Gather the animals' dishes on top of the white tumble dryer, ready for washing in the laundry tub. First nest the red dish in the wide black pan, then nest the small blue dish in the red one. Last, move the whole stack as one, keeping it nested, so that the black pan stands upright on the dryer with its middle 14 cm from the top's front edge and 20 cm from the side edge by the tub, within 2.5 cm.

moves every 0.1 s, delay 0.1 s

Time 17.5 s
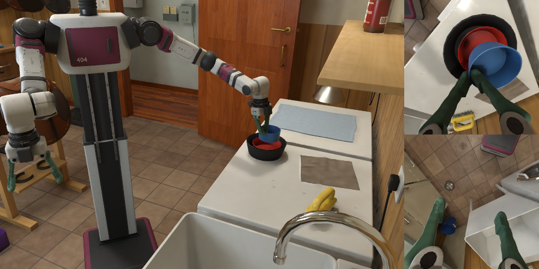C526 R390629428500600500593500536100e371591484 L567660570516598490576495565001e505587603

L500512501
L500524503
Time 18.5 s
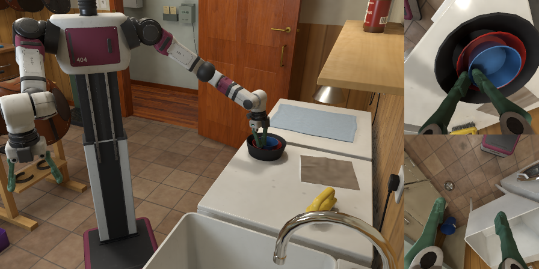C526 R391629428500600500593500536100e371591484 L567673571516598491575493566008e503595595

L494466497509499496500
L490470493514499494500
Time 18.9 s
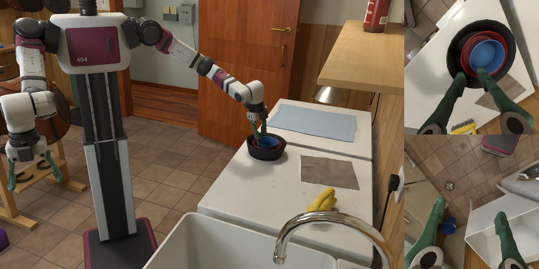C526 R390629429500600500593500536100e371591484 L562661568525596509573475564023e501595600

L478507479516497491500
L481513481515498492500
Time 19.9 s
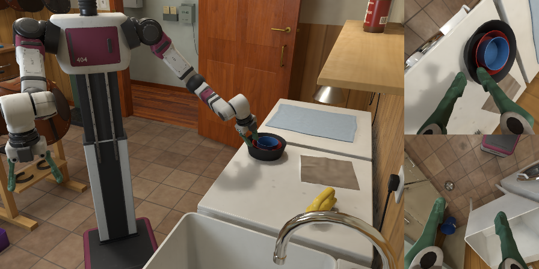C526 R390629428500600500593500536100e371591484 L555665560535589530567454558023e492608587

L504519504500500500493
L504522505
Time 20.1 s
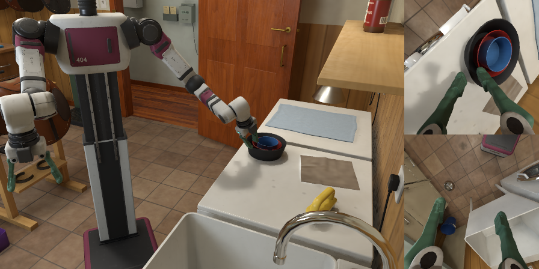C526 R390629428500600500593500536100e371591484 L556669561535589530567454558023e491609585

L504520504500500500487
L504517503
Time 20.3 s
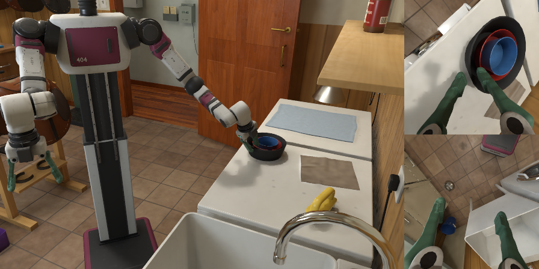C526 R391629428500600500593500536100e371591484 L557674562534589530567454558019e491610583

L503512502
hold
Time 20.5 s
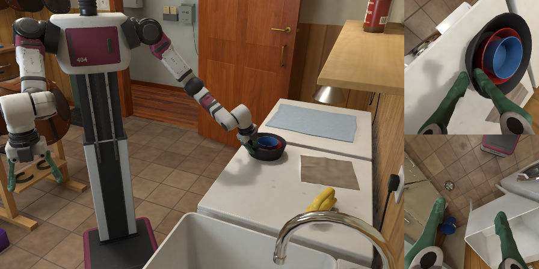C526 R391629428500600500593500536100e371591484 L558677563534589530567454558010e491610581

hold
L499500500500500500490
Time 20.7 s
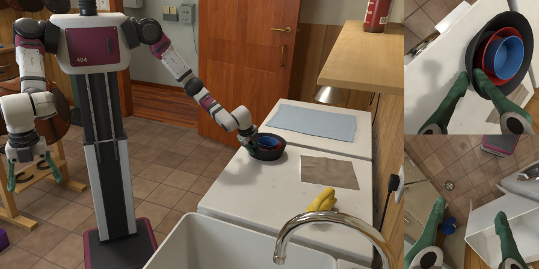C526 R390629428500600500593500536100e371591484 L558677563535589530567454558010e490610580

hold
hold
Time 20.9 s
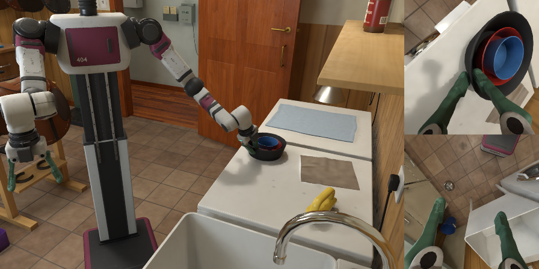C526 R391629428500600500593500536100e371591484 L558677563535589530567454558008e490610580

hold
hold
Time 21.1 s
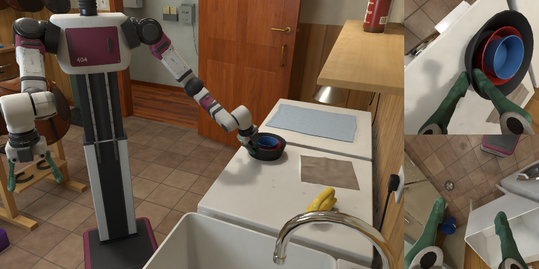C526 R391629428500600500593500536100e371591484 L558677563535589530568454558005e490610580

hold
L499498499499500500500
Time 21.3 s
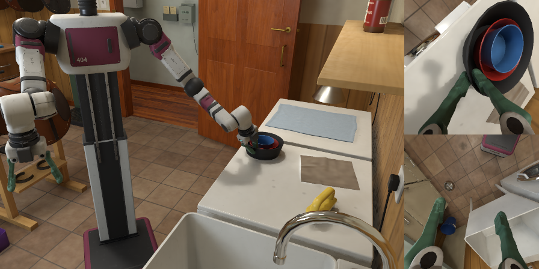C526 R390629428500600500593500536100e371591484 L558677563534589530567454558005e490610580

L499488498499501500500
L496478493500503499500
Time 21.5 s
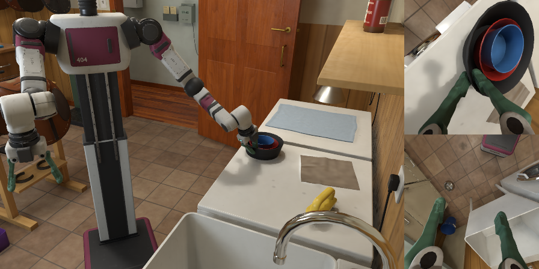C526 R391629428500600500593500536100e371591484 L557676562534590529568456558004e491610582

L487478479501510499500
L478484463501516499500
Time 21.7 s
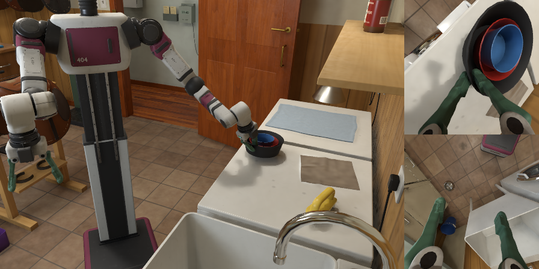C526 R391629429500600500593500536100e371591484 L555671558536589526572455553004e490610584

L474491453501518499500
L473495450501518499500
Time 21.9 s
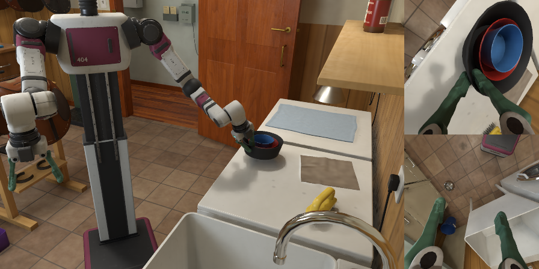C526 R391629429500600500593500536100e371591484 L549669548540589521578455543004e486613581

L473498451500518500500
L473500452500518500500
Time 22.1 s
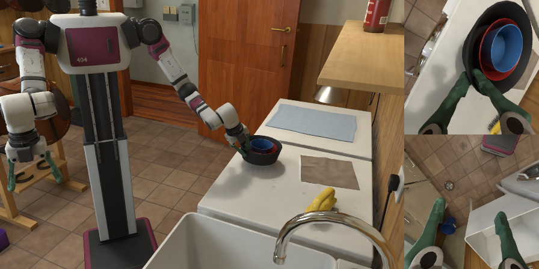C526 R390629428500600500593500536100e371591484 L543669537542589516584455531004e481616576

L473500452500519499500
L474498453500518499500
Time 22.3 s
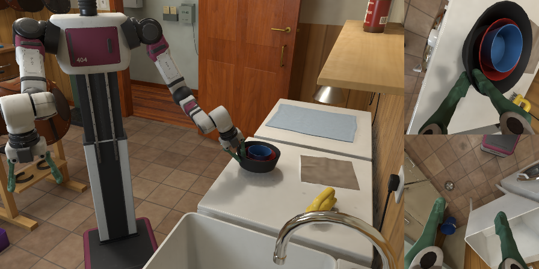C526 R391629428500600500593500536100e371591484 L537669526544589509587455519004e476618570

L475499458500516500500
L479501466500513500500
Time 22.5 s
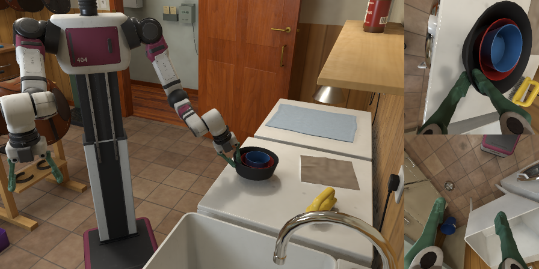C526 R391629428500600500593500536100e371591484 L532669517545589504589455507004e472619564

L488501480500508499500
hold
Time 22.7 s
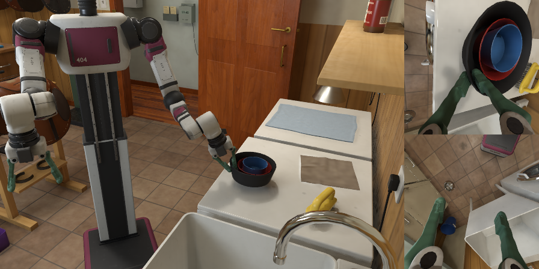C526 R390629428500600500593500536100e371591484 L529670511545589501589455501004e470619561

L499499501
L500498502
